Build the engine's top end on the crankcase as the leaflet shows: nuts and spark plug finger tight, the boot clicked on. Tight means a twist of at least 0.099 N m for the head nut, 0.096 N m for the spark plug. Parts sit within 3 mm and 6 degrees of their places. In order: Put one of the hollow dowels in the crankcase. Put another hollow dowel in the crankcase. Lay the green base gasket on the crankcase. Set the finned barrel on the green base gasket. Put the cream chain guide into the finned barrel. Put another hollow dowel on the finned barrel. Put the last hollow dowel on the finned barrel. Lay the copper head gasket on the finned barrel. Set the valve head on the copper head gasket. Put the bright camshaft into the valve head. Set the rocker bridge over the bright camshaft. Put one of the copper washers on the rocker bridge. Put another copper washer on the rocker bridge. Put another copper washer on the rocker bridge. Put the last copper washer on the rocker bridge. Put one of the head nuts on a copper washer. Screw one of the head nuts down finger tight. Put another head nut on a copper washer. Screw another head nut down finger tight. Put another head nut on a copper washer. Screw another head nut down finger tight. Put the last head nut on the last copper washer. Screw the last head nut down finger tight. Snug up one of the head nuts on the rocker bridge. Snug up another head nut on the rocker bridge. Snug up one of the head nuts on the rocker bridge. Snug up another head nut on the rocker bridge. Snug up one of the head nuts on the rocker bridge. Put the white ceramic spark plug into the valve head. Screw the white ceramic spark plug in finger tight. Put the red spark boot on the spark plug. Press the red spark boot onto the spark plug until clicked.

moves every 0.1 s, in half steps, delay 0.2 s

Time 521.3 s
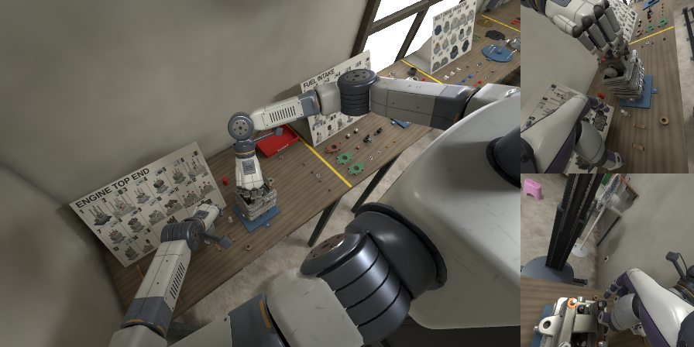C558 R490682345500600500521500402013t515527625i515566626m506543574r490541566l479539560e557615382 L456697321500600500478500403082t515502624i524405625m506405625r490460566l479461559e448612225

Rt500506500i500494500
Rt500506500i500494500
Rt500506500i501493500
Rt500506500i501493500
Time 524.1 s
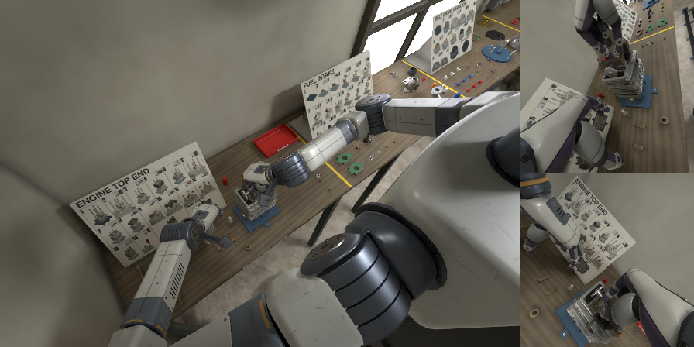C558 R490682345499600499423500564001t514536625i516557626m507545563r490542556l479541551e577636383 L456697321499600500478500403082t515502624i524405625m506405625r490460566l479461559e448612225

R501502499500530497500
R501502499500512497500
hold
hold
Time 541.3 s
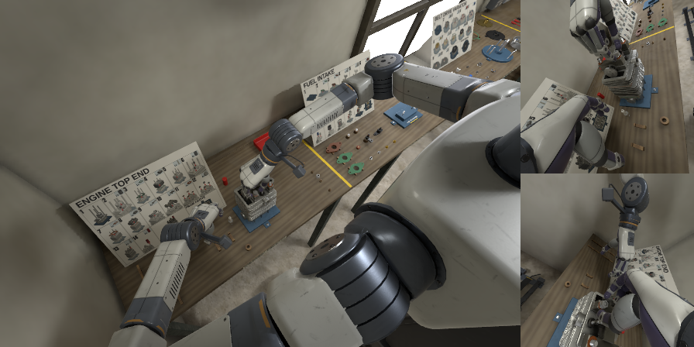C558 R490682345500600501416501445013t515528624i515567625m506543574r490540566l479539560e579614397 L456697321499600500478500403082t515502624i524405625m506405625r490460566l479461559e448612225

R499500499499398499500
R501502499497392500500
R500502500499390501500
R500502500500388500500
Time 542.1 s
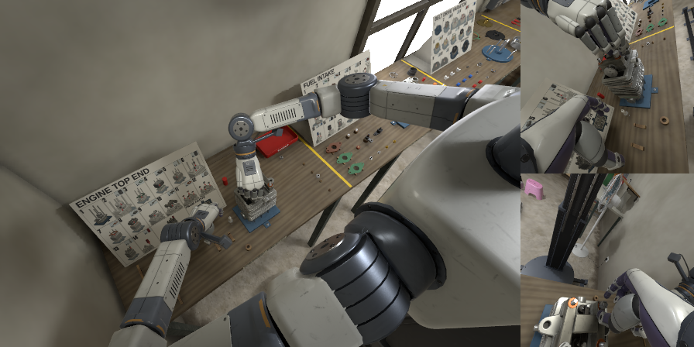C558 R490682345500600499531499405013t515528624i515567625m506543574r490540566l479539560e556617380 L456697321499600500478500403082t515502624i524405625m506405625r490460566l479461559e448612225

hold
hold
hold
hold
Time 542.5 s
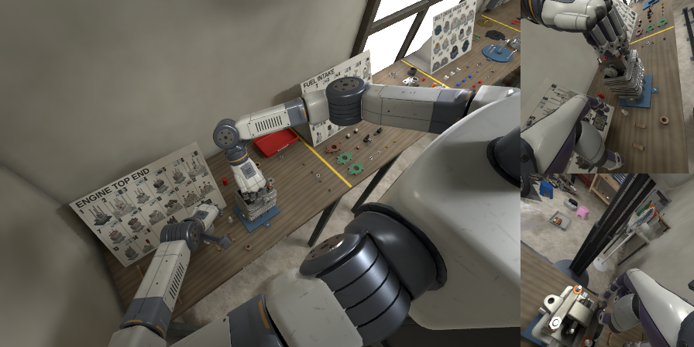C558 R490682345500600500560500420013t515528624i515567625m506543574r490540566l479539560e548614372 L456697321500600500478500403082t515502624i524405625m506405625r490460566l479461559e448612225

Rt500504500i500496500
hold
Ri500495500
Rt500503500i500495500
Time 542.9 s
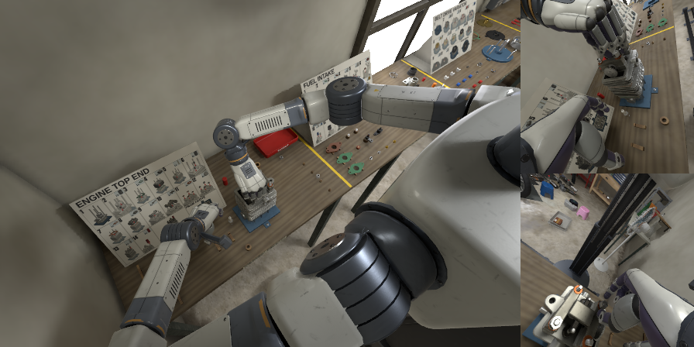C558 R490682345500600500560500420010t515529624i515565625m506543574r490540566l479539560e548614372 L456697321500600500478500403082t515502624i524405625m506405625r490460566l479461559e448612225

Rt500503500i500495500
Rt500503500i500495500
Rt500503500
Rt501501500i501496499
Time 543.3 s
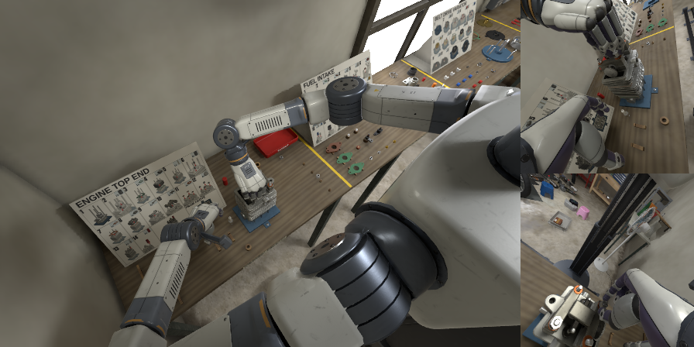C558 R490682345500600500560500420004t515533624i516559626m506543574r490540566l479539560e548614372 L456697321500600500478500403082t515502624i524405625m506405625r490460566l479461559e448612225

Rt501508498i502490497m500500498r500500498l500500498
Rt502514495i503485494m500500497r500500497
R500502500500508500500t502516494i503483493m500500497l501500497
R500502500500528500500t501517494i502482493m500500497r500500497
R500500500500554500500m500500497r500500497l501501497
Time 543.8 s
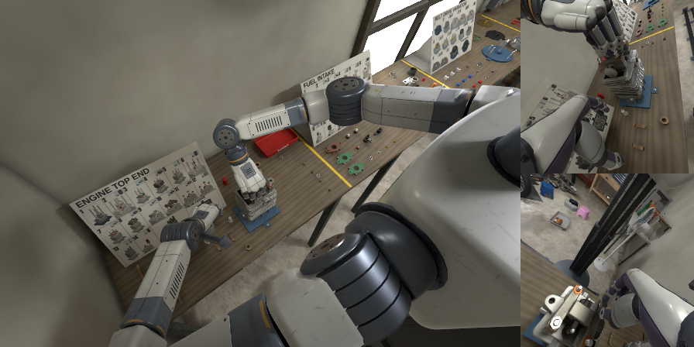C558 R490682345500600500560500420001t515534624i517557626m506543572r490540564l479539558e548614372 L456697321500600500478500403082t515502624i524405625m506405625r490460566l479461559e448612225

R500500500500582500500i503483494m500500497r500500497e565518562
R499500501499600501500m500500497r500500497l500500498e580518573
R499500501499610501500t503517494m500500497r500500497l500500498e592516573
R499500501499610501500e590510566
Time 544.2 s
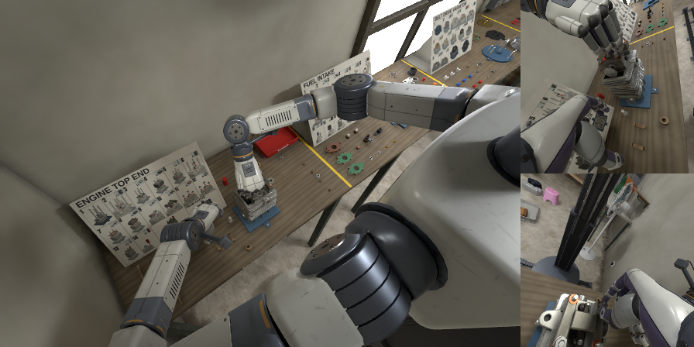C558 R490683345500600501525501403001t514534624i516557626m507544568r490540561l479540555e555616379 L456697321500600500478500403082t515502624i524405625m506405625r490460566l479461559e448612225

R499500501500608500500i503483493m500500497r500501498l500501498
R499500501499602501500
R499500501500594503500
R501500501500588503500m500501498r499501499l500501499e545496524
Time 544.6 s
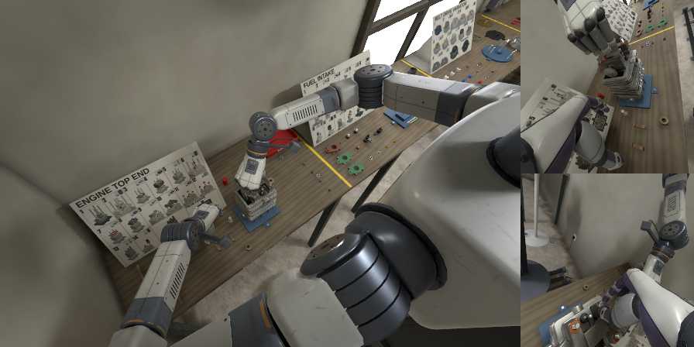C558 R490682345501600501463501407001t514535624i516557626m507544566r490540558l479540553e571618391 L456697321500600500478500403082t515502624i524405625m506405625r490460566l479461559e448612225

R501502501500582500500e534510512
R501502501500580500500e530528499
R501502501500582500500t503516495r500501499
R501502501500592500500
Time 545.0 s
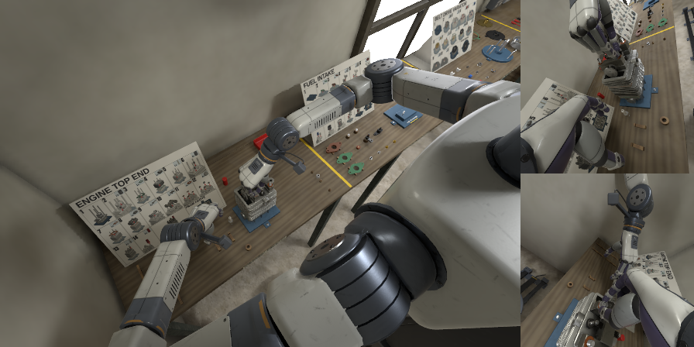C558 R490683345500600500414500448001t514535624i516557626m507545563r490542557l478541551e580617396 L456697321500600500478500403082t515502624i524405625m506405625r490460566l479461559e448612225

R501502501500602500500
R501502501501610499500
R501502501501612499500e469570433
R501502501501612499500e454560425
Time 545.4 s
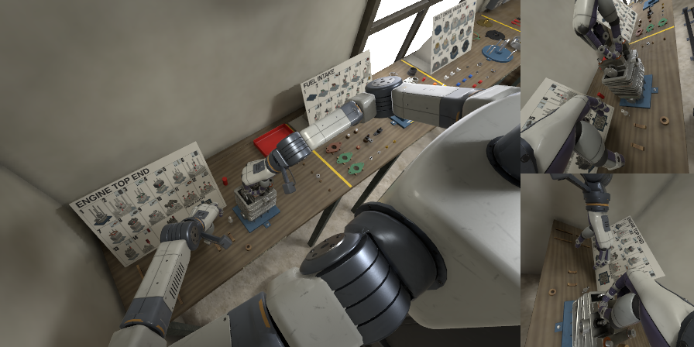C558 R490682345500600499400500507001t514535624i516557626m507545563r490542556l478541551e583628392 L456697321500600500478500403082t515502624i524405625m506405625r490460566l479461559e448612225

R501502501501612499500e444550418
R503502500503596497500e447540424
R501502499503572497500e453518445
R501502499503542497500e468502472
